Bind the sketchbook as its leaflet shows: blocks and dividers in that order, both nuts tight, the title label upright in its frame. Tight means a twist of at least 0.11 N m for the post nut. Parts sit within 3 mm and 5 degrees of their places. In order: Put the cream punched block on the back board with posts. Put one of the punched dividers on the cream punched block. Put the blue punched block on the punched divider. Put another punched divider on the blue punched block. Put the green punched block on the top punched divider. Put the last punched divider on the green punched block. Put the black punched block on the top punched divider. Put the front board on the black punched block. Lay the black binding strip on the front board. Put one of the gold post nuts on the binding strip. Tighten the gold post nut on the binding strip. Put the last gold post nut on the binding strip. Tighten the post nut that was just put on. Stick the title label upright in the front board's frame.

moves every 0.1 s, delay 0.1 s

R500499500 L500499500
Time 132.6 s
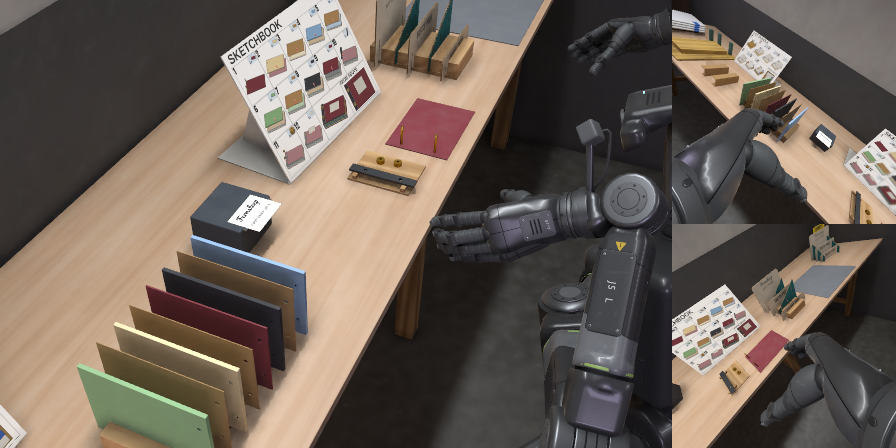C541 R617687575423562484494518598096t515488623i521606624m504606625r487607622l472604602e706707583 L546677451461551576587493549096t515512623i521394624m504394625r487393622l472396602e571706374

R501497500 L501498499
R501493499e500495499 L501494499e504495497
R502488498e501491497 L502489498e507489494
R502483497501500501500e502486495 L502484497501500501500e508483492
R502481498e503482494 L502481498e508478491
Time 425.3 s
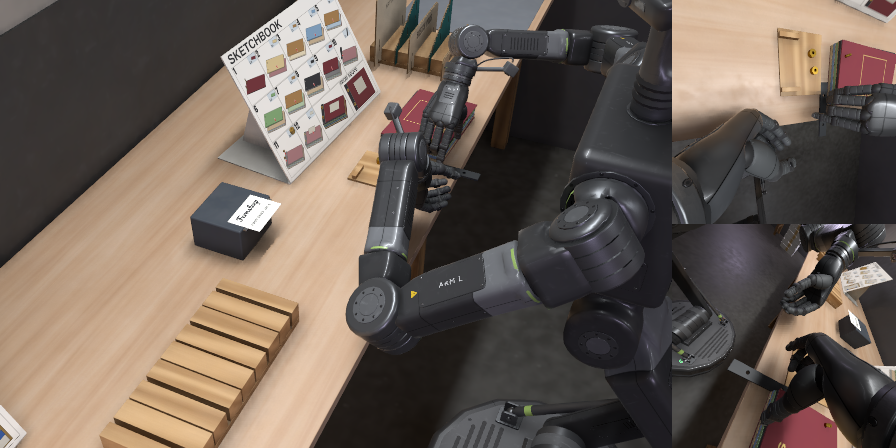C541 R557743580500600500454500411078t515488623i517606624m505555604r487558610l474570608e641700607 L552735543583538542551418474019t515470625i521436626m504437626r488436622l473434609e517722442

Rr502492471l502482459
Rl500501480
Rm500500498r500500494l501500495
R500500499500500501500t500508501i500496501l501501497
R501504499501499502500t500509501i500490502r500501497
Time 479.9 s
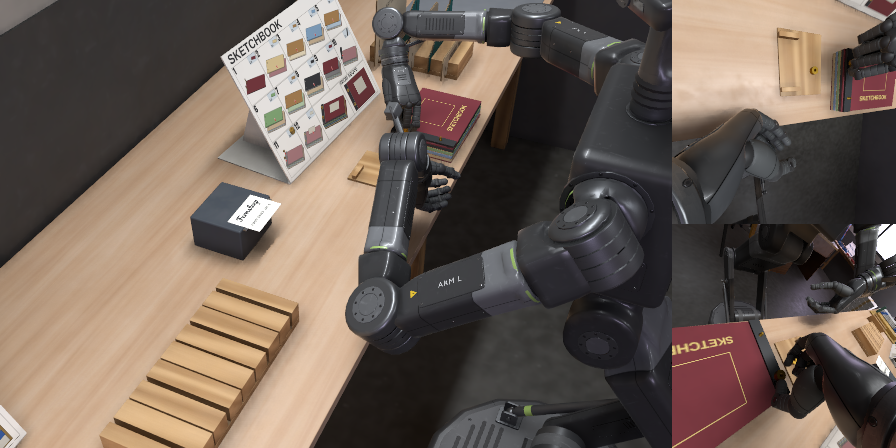C541 R536744602500600500524500403012t517528607i518566608m507544574r490540566l478539559e599687605 L553735543583538542551418474019t515470625i521436626m504437626r488436622l473434609e517722442

R500503499i500499500
R501507499
R501509498t501503499i500497499m500500499
R501508498t501501500i500499500m499500500
hold
Rt500501500i500498500m500500501
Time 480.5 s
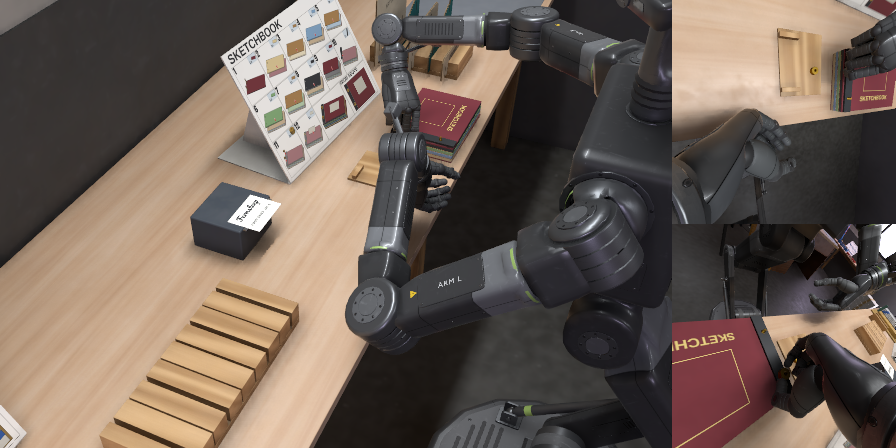C541 R536747601500600500524500403010t518529606i518564608m506544574r490540566l478539559e599689605 L552735543583538542551418474019t515470625i521436626m504437626r488436622l473434609e517722442

Rt499504500i500495500
hold
Rt500504500i501495500
Rt500498500i500499500
Rt501502498i501497498m500500499
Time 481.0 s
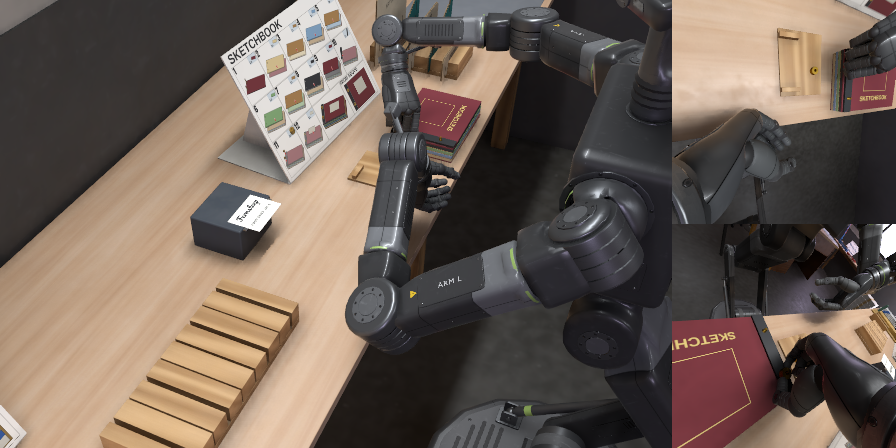C541 R536748602500600500524500403005t517532607i518560608m506544574r490540566l478539559e599689605 L552735543583538542551418474019t515470625i521436626m504437626r488436622l473434609e517722442

Rt501506496i501494496m500500497r500500497l501500497
Rt501509496i501492495
R501499499500504500500i501492496m500500497r500500497
R500499499500522500500t501508497i502491496m500500497r500500497l501501497e518498507
R500498499500542500500m500500497
R501498499500553500500m500500497r500500497
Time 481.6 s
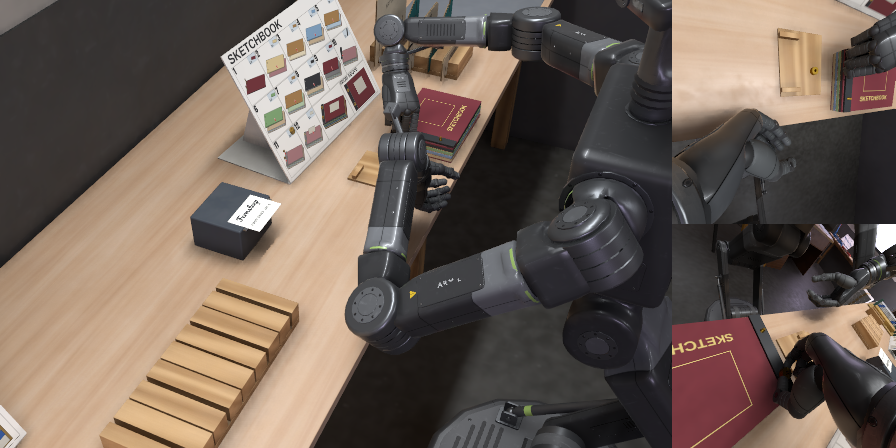C541 R536748602500600500512500401003t518533606i518559607m506544570r490540562l479539556e602689606 L552735543583538542551418474019t515470625i521436626m504437626r488436622l473434609e517722442

R501499500500555500500t501508496m500500497r500501497l500500498e552495513
R501499500500555500500
R501498499500553501500m500500497r500501498l500500498
R501499499500549501500
R501499499500544501500m500500497r499501498l500501499
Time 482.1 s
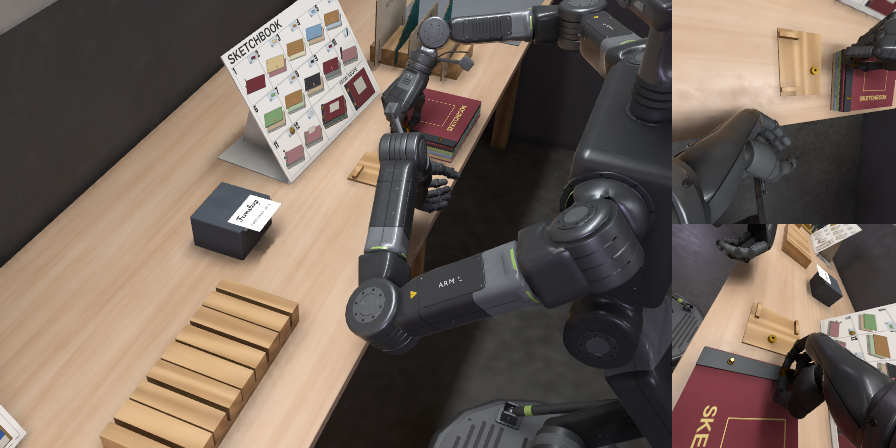C541 R536748602501600500426501433003t517533606i519559607m506544566r490541558l479540553e627686611 L552735543583538542551418474019t515470625i521436626m504437626r488436622l473434609e517722442

R501498499500538501500
R501499498500533501500
R501499498500529500500m500501499r500502499l500501499
R501499498500527500500
R501499499501526500500
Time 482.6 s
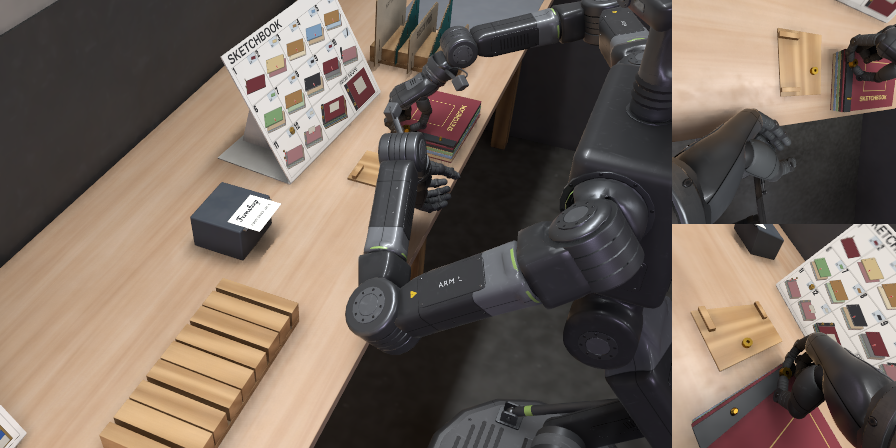C541 R537748602500600499400500493003t517533606i519559608m507544563r490542556l478541551e636683612 L552735543583538542551418474019t515470625i521436626m504437626r488436622l473434609e517722442

R501499499501526500500
R501499498501528500500e493501500
R501499498500531500500
R501499498500535500500
R501499498500537500500
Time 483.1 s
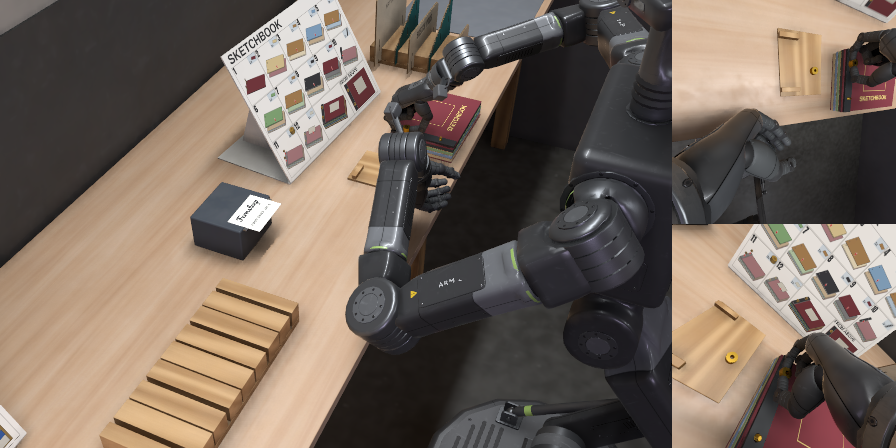C541 R537748602500600499409500541004t517534606i519559608m506545562r490543556l478542551e635684612 L552735543583538542551418474019t515470625i521436626m504437626r488436622l473434609e517722442

R501498499501527500500
R501498499501513499500
hold
hold
hold
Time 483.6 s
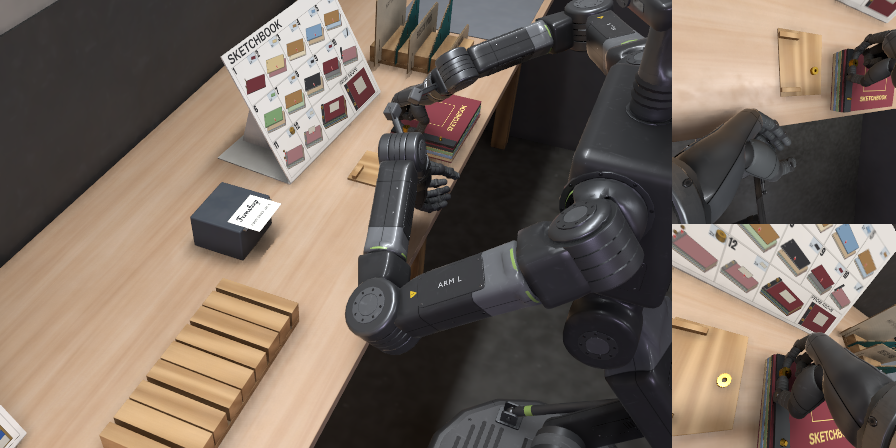C541 R537748602499600499431500572004t517533606i519559608m506545562r490543556l478542551e628687611 L552735543583538542551418474019t515470625i521436626m504437626r488436622l473434609e517722442

hold
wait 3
Rt501504498i500495498
Rt499500500i500499500
R501499498t500499500i500501500
Rt500498500i500501499
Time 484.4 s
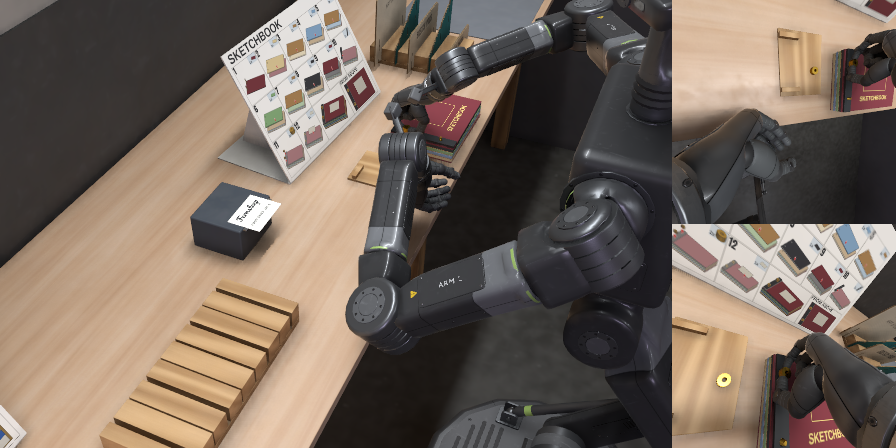C541 R537748602500600500431500572005t517533606i519561608m506545562r490543556l478542551e628687611 L552735543583538542551418474019t515470625i521436626m504437626r488436622l473434609e517722442

Rt500497499i500502499
R501499499t500497500i500502500
Rt500496500i500505500m500499504r500498504l500499503
Rt500498500i499505500m500499506r500499503
Rt500499500i499503500m500500506r500498507l501498506
Rm500500506r500500504
